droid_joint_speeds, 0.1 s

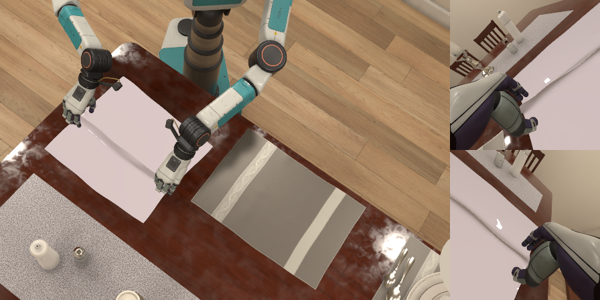R joints -24 59 22 127 27 -82 68, 380 -474 25, 0 0 -100, 69 -72 0, 49, tips 15 16 122, 21 79 123, 4 79 123, -13 80 119, -28 82 106. L joints 80 -12 -85 45 64 -48 14, 627 -237 29, 0 0 -100, -69 73 0, 48, tips 15 -16 122, 21 -78 123, 4 -79 123, -12 -79 119, -27 -81 107. Torso joints 320. Camera 1191 -333 1557, -38 18 -91, 17 98 12

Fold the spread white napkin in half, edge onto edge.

[0.02, -0.03, -0.09, -0.05, -0.07, 0.07, 0.02, 0.47, 0.000, 0.000, 0.000, 0.000, 0.000, 0.000, 0.000, 0.000, 0.000, 0.000, 0.000, 0.000, 0.000, 0.000, 0.000, -0.05, -0.03, 0.00, -0.08, 0.00, 0.05, -0.05, 0.48, 0.000, 0.000, 0.000, 0.000, 0.000, 0.000, 0.000, 0.000, 0.000, 0.000, 0.000, 0.000, 0.000, 0.000, 0.000, 0.000]
